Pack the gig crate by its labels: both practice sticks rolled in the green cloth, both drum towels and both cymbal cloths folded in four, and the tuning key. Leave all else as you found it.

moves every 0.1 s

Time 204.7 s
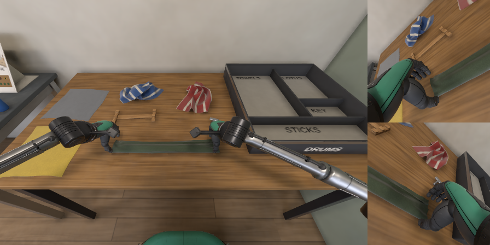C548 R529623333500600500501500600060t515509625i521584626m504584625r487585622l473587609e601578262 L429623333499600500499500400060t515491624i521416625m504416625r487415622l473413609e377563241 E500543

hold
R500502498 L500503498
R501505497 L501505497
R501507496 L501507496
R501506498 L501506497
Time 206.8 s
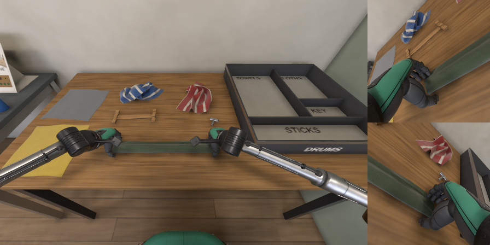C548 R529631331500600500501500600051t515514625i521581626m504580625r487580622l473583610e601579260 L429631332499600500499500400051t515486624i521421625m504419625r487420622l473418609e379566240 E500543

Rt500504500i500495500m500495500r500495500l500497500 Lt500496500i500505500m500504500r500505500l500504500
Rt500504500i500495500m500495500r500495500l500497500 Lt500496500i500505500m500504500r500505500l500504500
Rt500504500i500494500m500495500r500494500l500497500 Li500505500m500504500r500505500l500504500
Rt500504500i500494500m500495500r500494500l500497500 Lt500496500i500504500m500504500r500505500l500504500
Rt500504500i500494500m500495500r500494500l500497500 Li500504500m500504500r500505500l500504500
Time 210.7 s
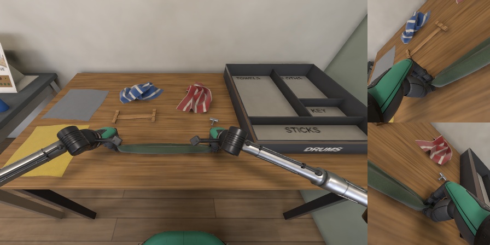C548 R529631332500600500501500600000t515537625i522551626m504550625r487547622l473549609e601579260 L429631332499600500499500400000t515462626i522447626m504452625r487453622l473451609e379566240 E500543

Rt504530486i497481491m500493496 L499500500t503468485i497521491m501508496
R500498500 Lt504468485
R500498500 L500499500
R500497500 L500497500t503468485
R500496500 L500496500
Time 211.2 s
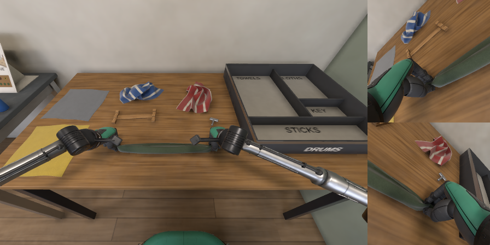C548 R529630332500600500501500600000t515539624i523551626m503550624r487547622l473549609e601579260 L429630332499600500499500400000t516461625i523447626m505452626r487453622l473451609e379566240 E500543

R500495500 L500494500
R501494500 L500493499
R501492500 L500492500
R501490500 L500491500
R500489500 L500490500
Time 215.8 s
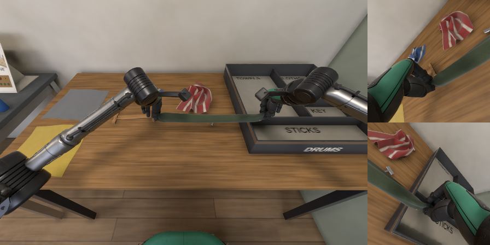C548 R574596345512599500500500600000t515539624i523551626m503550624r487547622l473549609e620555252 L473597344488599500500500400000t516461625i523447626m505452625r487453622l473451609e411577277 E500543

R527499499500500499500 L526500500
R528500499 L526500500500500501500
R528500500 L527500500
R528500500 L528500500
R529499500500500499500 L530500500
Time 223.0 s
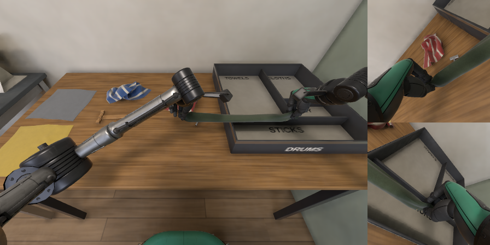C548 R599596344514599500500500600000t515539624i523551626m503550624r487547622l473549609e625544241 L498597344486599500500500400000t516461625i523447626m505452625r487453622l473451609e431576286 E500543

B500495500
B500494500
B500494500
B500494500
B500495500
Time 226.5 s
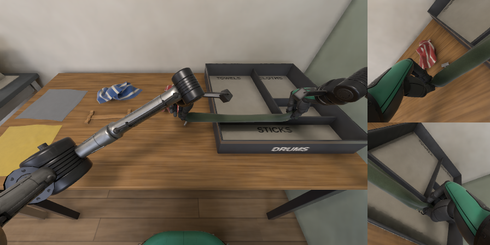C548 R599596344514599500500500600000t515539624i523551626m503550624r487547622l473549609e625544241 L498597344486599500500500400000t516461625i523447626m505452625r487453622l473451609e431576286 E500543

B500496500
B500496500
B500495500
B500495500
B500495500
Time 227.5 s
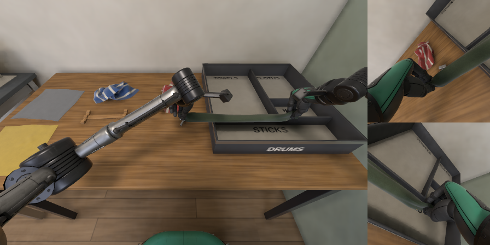C548 R599596344514599500500500600000t515539624i523551626m503550624r487547622l473549609e625544241 L498597344486599500500500400000t516461625i523447626m505452625r487453622l473451609e431576286 E500543

B500494500
B500494500
B500494500
B500494500
B500495500
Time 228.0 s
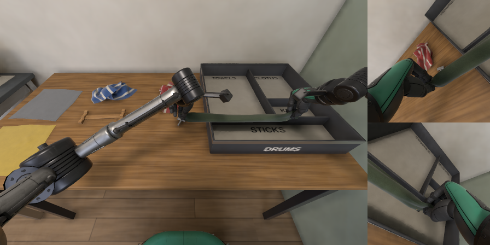C548 R599596344514599500500500600000t515539624i523551626m503550624r487547622l473549609e625544241 L498597344486599500500500400000t516461625i523447626m505452625r487453622l473451609e431576286 E500543

B500494500
B500495500
B500494500
B500495500
B500495500
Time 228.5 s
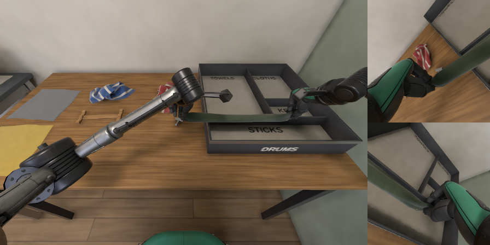C548 R599596344514599500500500600000t515539624i523551626m503550624r487547622l473549609e625544241 L498597344486599500500500400000t516461625i523447626m505452625r487453622l473451609e431576286 E500543

B500496500
B500496500
B500496500
B500496500
B500496500
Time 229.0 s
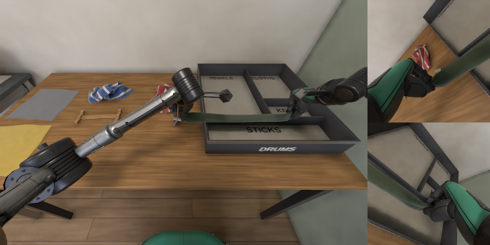C548 R599596344514599500500500600000t515539624i523551626m503550624r487547622l473549609e625544241 L498597344486599500500500400000t516461625i523447626m505452625r487453622l473451609e431576286 E500543

B500497500
B500498500
B500498500
hold
B500499500
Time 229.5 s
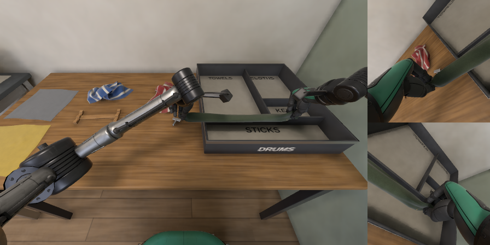C548 R599596344514599500500500600000t515539624i523551626m503550624r487547622l473549609e625544241 L498597344486599500500500400000t516461625i523447626m505452625r487453622l473451609e431576286 E500543

hold
hold
B500499500
hold
hold
B500499499
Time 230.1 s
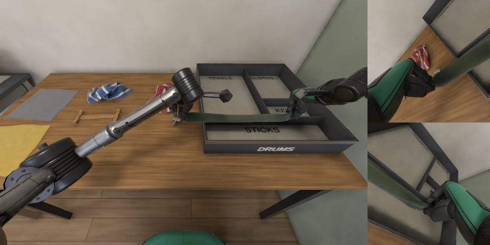C548 R599596344514599500500500600000t515539624i523551626m503550624r487547622l473549609e625544241 L498597344486599500500500400000t516461625i523447626m505452625r487453622l473451609e431576286 E500543

B500498500
B500497500
B500497500
B500496500
B500496500
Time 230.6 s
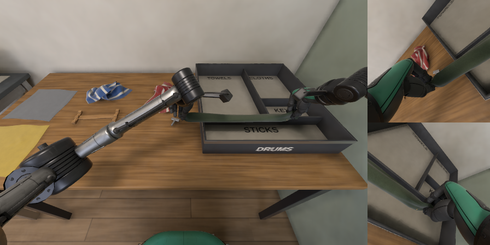C548 R599596344514599500500500600000t515539624i523551626m503550624r487547622l473549609e625544241 L498597344486599500500500400000t516461625i523447626m505452625r487453622l473451609e431576286 E500543

B500496500
B500496500
B500496500
B500495500
B500495500
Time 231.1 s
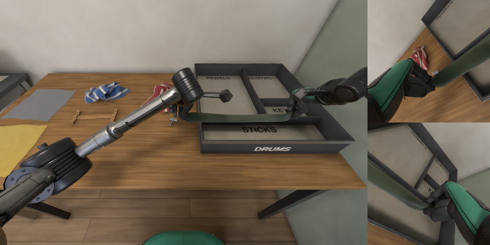C548 R599596344514599500500500600000t515539624i523551626m503550624r487547622l473549609e625544241 L498597344486599500500500400000t516461625i523447626m505452625r487453622l473451609e431576286 E500543

B500494500
B500495500
B500494500
B500495500
B500494500
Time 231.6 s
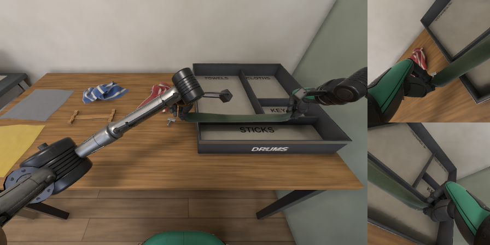C548 R599596344514599500500500600000t515539624i523551626m503550624r487547622l473549609e625544241 L498597344486599500500500400000t516461625i523447626m505452625r487453622l473451609e431576286 E500543

B500494500
B500494500
B500494500
B500494500
B500494500
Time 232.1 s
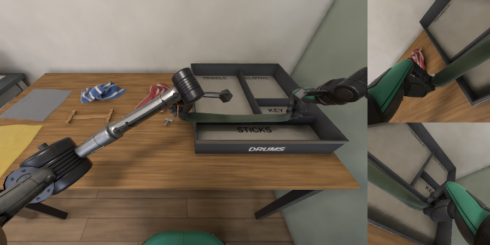C548 R599596344514599500500500600000t515539624i523551626m503550624r487547622l473549609e625544241 L498597344486599500500500400000t516461625i523447626m505452625r487453622l473451609e431576286 E500543

B500495500
B500495500
B500495500
B500495500
B500495500
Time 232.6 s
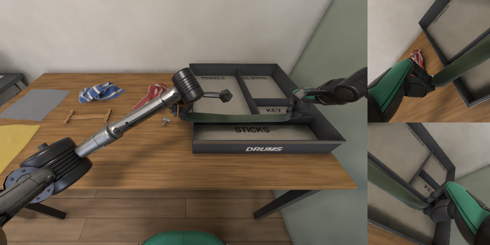C548 R599596344514599500500500600000t515539624i523551626m503550624r487547622l473549609e625544241 L498597344486599500500500400000t516461625i523447626m505452625r487453622l473451609e431576286 E500543

B500495500
B500496500
B500496500
B500497499
B500497500
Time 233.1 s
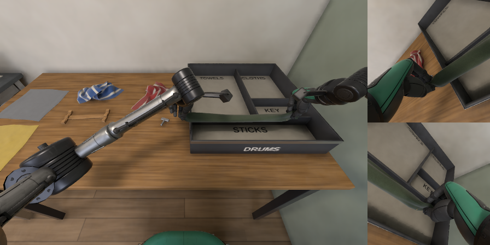C548 R599596344514599500500500600000t515539624i523551626m503550624r487547622l473549609e625544241 L498597344486599500500500400000t516461625i523447626m505452625r487453622l473451609e431576286 E500543

B500497500
hold
B500498500
hold
hold
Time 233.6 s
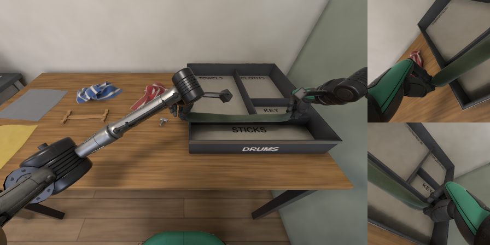C548 R599596344514599500500500600000t515539624i523551626m503550624r487547622l473549609e625544241 L498597344486599500500500400000t516461625i523447626m505452625r487453622l473451609e431576286 E500543

hold
hold
B500499500
hold
B500498500
hold
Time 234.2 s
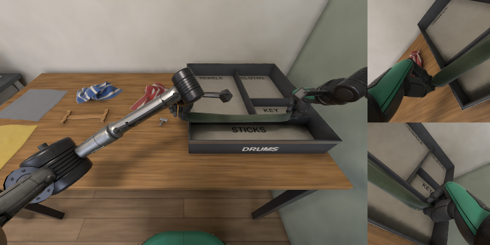C548 R599596344514599500500500600000t515539624i523551626m503550624r487547622l473549609e625544241 L498597344486599500500500400000t516461625i523447626m505452625r487453622l473451609e431576286 E500543

B500498500
B500497500
B500496500
B500497500
B500497499
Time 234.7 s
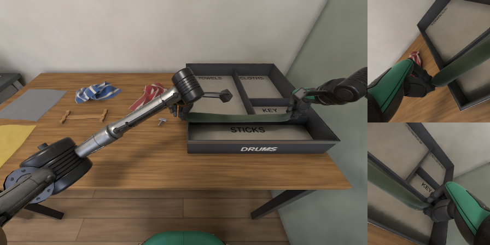C548 R599596344514599500500500600000t515539624i523551626m503550624r487547622l473549609e625544241 L498597344486599500500500400000t516461625i523447626m505452625r487453622l473451609e431576286 E500543

B500496500
B500495500
B500495500
B500495500
B500495500
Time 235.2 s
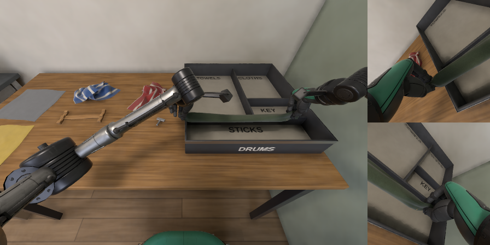C548 R599596344514599500500500600000t515539624i523551626m503550624r487547622l473549609e625544241 L498597344486599500500500400000t516461625i523447626m505452625r487453622l473451609e431576286 E500543

B500494500
B500494500
B500494500
B500495500
B500494500
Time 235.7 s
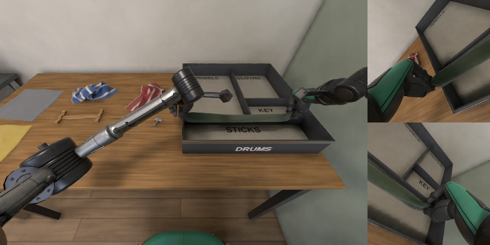C548 R599596344514599500500500600000t515539624i523551626m503550624r487547622l473549609e625544241 L498597344486599500500500400000t516461625i523447626m505452625r487453622l473451609e431576286 E500543

B500494500
B500494500
B500495500
B500494500
B500494500
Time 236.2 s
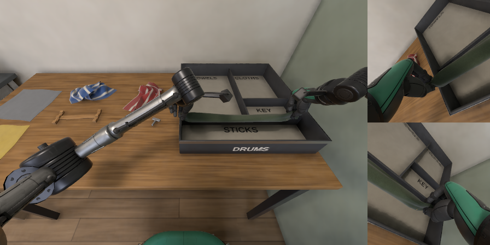C548 R599596344514599500500500600000t515539624i523551626m503550624r487547622l473549609e625544241 L498597344486599500500500400000t516461625i523447626m505452625r487453622l473451609e431576286 E500543

B500494500
B500495500
B500495500
B500495500
B500495500
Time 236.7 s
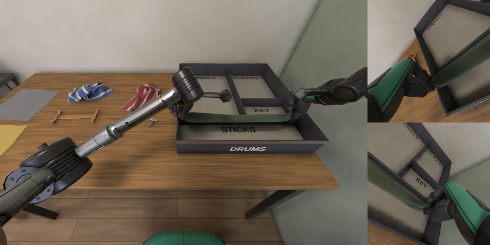C548 R599596344514599500500500600000t515539624i523551626m503550624r487547622l473549609e625544241 L498597344486599500500500400000t516461625i523447626m505452625r487453622l473451609e431576286 E500543

B500496500
B500496500
B500496500
B500496500
hold
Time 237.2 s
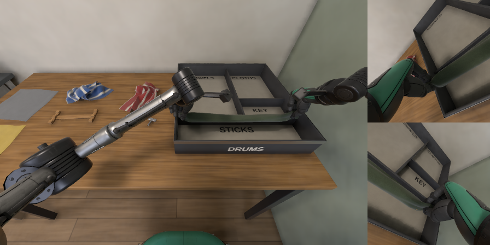C548 R599596344514599500500500600000t515539624i523551626m503550624r487547622l473549609e625544241 L498597344486599500500500400000t516461625i523447626m505452625r487453622l473451609e431576286 E500543

B500498500
B500498500
hold
B500499500
hold
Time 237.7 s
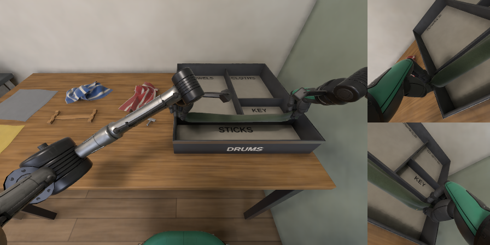C548 R599596344514599500500500600000t515539624i523551626m503550624r487547622l473549609e625544241 L498597344486599500500500400000t516461625i523447626m505452625r487453622l473451609e431576286 E500543

hold
hold
B500499500
B500498500
hold
B500498500
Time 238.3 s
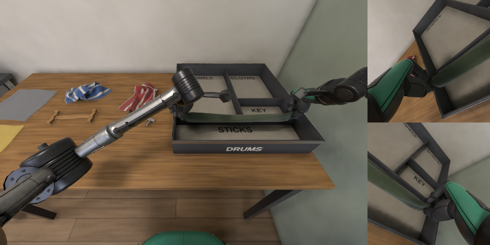C548 R599596344514599500500500600000t515539624i523551626m503550624r487547622l473549609e625544241 L498597344486599500500500400000t516461625i523447626m505452625r487453622l473451609e431576286 E500543

B500497499
B500496500
B500496500
B500496500
B500495499
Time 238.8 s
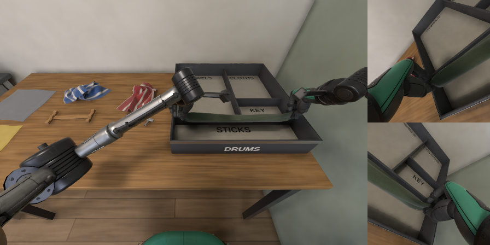C548 R599596344514599500500500600000t515539624i523551626m503550624r487547622l473549609e625544241 L498597344486599500500500400000t516461625i523447626m505452625r487453622l473451609e431576286 E500543

B500495500
B500494500
B500495500
B500494500
B500494500
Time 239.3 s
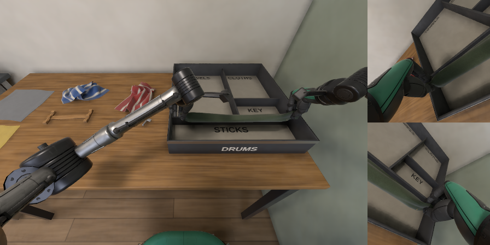C548 R599596344514599500500500600000t515539624i523551626m503550624r487547622l473549609e625544241 L498597344486599500500500400000t516461625i523447626m505452625r487453622l473451609e431576286 E500543

B500494500
B500495500
B500494500
B500494500
B500495500
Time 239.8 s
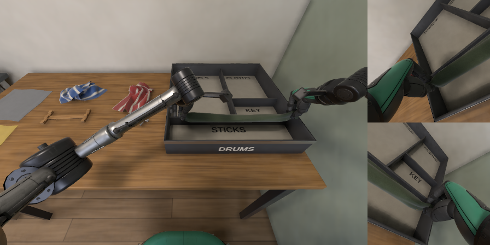C548 R599596344514599500500500600000t515539624i523551626m503550624r487547622l473549609e625544241 L498597344486599500500500400000t516461625i523447626m505452625r487453622l473451609e431576286 E500543

B500495500
B500495500
B500495500
B500496500
B500496500
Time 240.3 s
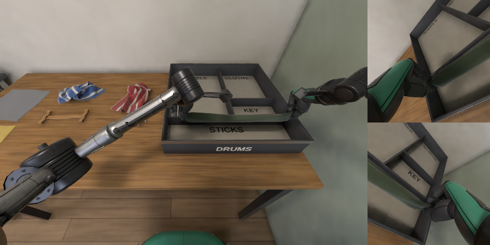C548 R599596344514599500500500600000t515539624i523551626m503550624r487547622l473549609e625544241 L498597344486599500500500400000t516461625i523447626m505452625r487453622l473451609e431576286 E500543

B500497500
B500497500
hold
B500498500
hold
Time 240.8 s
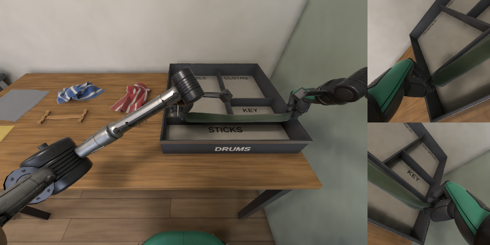C548 R599596344514599500500500600000t515539624i523551626m503550624r487547622l473549609e625544241 L498597344486599500500500400000t516461625i523447626m505452625r487453622l473451609e431576286 E500543

hold
hold
hold
R497506498 L498506498
R496513496 L496512496
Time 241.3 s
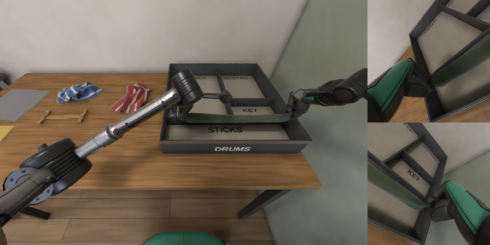C548 R598597344514599500500500600000t515539624i523551626m503550624r487547622l473549609e625544241 L498598344486599500500500400000t516461625i523447626m505452625r487453622l473451609e431577286 E500543

R495517494 L495516495
R496516495 L495515495
R496516497 L496516495499500500500
R497516498 L498516496
R499516498 L499516498
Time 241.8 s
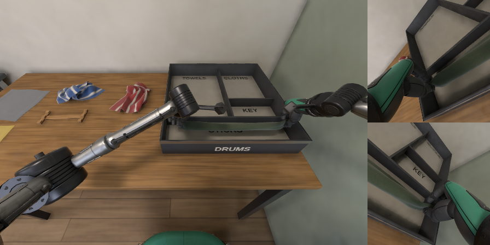C548 R596606342514599500500500600000t515539624i523551626m503550624r487547622l473549609e625546241 L496606342486599500500499400000t516461625i523447626m505452625r487453622l473451609e428580282 E500543

R500516499 L500516499
R500517498 L500517499
R500518498 L499518499
R500517499 L499517500
R500517500 L499516500
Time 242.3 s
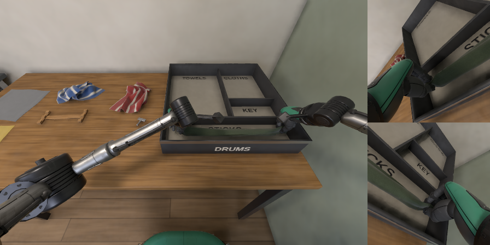C548 R596614342514599500500500600000t515539624i523551626m503550624r487547622l473549609e624549241 L496615342486599500500500400000t516461625i523447626m505452625r487453622l473451609e427583280 E500543

R501516500 L499516500
R501515500 L499515499
R500513500 L499512499
R500511499 L500510499
R501508500499500500500 L500508500
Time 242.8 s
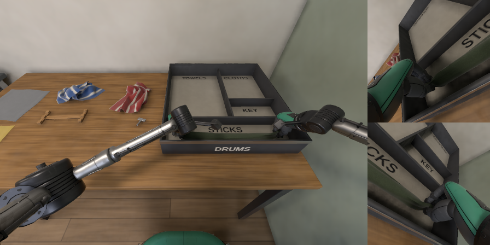C548 R596621342514599500500500600000t515539624i523551626m503550624r487547622l473549609e623552242 L496621341486599500500500400000t516461625i523447626m505452625r487453622l473451609e427585278 E500543

R501506501 L500507501499500500500
R500505502498500500500 L500506503498500499500e501498503
R500505503497500500500 L500505504497499499500
R500505504496501500500 L500504505496499500500
R500504505495501500500 L501504504495499500500
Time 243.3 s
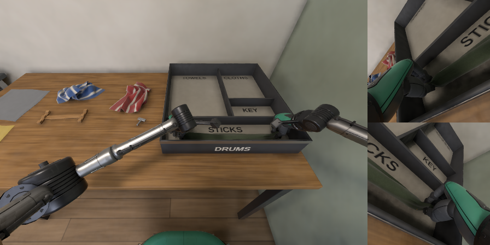C548 R596624343514599495501505600000t515539624i523551626m503550624r487547622l473549609e622555244 L496625343486599495501495400000t516461625i523447626m505452625r487453622l473451609e428584278 E500543

R500504505495501500500 L500504505495500500500
R500503505495500500500 L500503504495500500500
R500504504495501499500 L500502505496499500500
R499503504495501499500 L499502505495499500500
R499503505495501500500 L499503505495499500500
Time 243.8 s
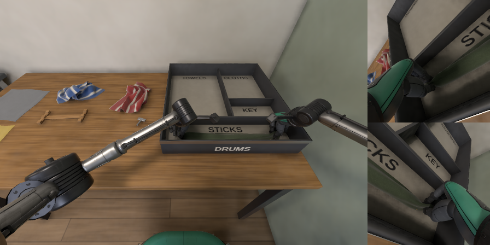C548 R596626345514598486502514599000t515539624i523551626m503550624r487547622l473549609e619559249 L496626345486598486502486401000t516461625i523447626m505452625r487453622l473451609e431583280 E500543

R500503506495501500500 L500503505495500500500
R500503505495501500500 L500503505495500500500
R499503505495500500500 L500502506494499500500
R499503506494500500500 L500502506494499500500
R499503506494501500500 L501502506495499500500
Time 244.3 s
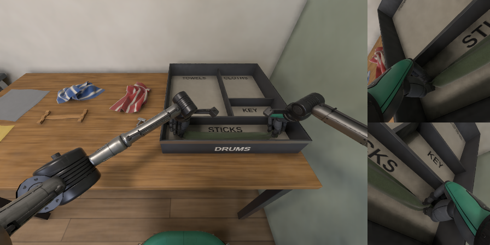C548 R596628348513596476503524597000t515539624i523551626m503550624r487547622l473549609e616562255 L496628347486596476503476403000t516461625i523447626m505452625r487453622l473451609e435582283 E500543

L500502504497499500500
hold
R500500500
L500500500
hold
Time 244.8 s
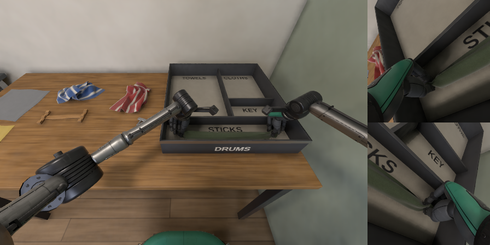C548 R596628348513596474504525597000t514539624i523551626m503550624r487547622l473549609e614563257 L496628348487596474504475403000t516461625i523448626m505452625r487453622l473451609e437581283 E500543

Rt503525489i496484493m501496498r500502500l499502501 Lt502472487i497517493m499506496r500498500l499499500
Rt502510496i497498498m501505500r499510501l498508501 Lt501488494i498504497m499495499r499489501l498492501
Rt501493500i499512500m500515501r499515500l499518501 L499500499t500507498i499489500m499485500r500485500l498484501
R500499499t501486500i499516499m500513500r500515500l500520500 Lt500514500i500485500m500481501r500485500l500483500
R500499499501499500500t501483501i500516499m500513500r501509499l502512499 L499500499501501500500t500517501i500485499m500485501r501492499
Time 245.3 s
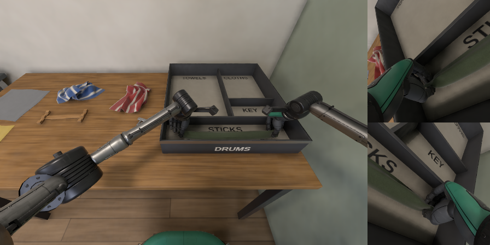C548 R596628348513596474504525597011t515534624i521559625m504562625r487561622l471566610e614563257 L496628348487596474504475403012t515466624i521441625m504438625r487439622l471436610e436581283 E500543

Rt500490500i499514499m500507500r501508500l502505499 L500500499t500510501i500487499m500493500r500492500l501494499
Rt500497500i499510500 Lt500503500i500490499r500495500l501497499
R501500500r500503500l500501500 Li500493500
Ri500505501 Ll500499500
Ri500504501 Li500496501
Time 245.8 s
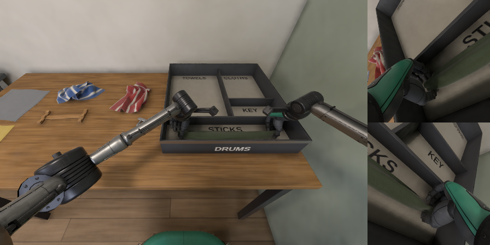C548 R596627348513596476503524597030t515525624i520571624m504569625r488569622l473571609e615563256 L496628348487596476503476403030t515475624i521430624m504431625r487431622l473429609e436581283 E500543

Ri500503502 Lt500495499m500501500r500503500l500502500
Ri501502502 L500500500t501490498i500500501m500502499
R500498500501500499500 L500498500501500500500t501485496i500504500m500504499
R500495499502500500500i501502501 L500495500502500500500t501488497l500501500
R500491498503500500500i500501501 L500491499503500500500t500495499r500501500l500502500
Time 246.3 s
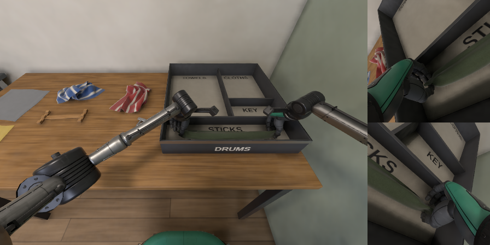C548 R596626347513597477503522597031t515525624i521573626m504569625r488569622l473571609e615562255 L496626347487596477503477403011t516460621i521433624m504435624r487434622l473432609e435581283 E500543

R500488498503500500500i500497500 L499489498504500500500t500502501i500500501
R500488498504500500500i500496499 L499487498504500500500t499515503i500499501m500496501r500497500l500497500
R499488498504499500500 L499487498503501500500t499514503
R499487499504499500500 L499486499503501500500
R500485499504499500500 L500485499504501500500
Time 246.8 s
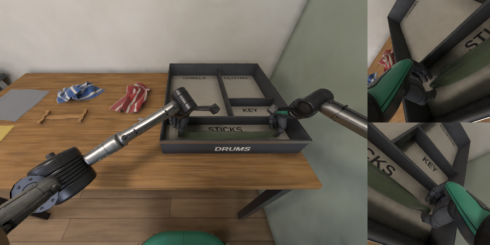C548 R596620347514598484502516599029t515525624i521568625m504569625r488569622l473571609e618559252 L496620347486598484502484401027t515474624i521432625m504431625r487432622l473429609e433581283 E500543

R500484500504500501500 L500484499505500500500
R500482499504500501500 L500482499505500499500
R500481499504499502500 L499481499504501499500
R500480499505499502500 L499479499504501498500e492494503
R500479500505499502500 L499478499505501498500
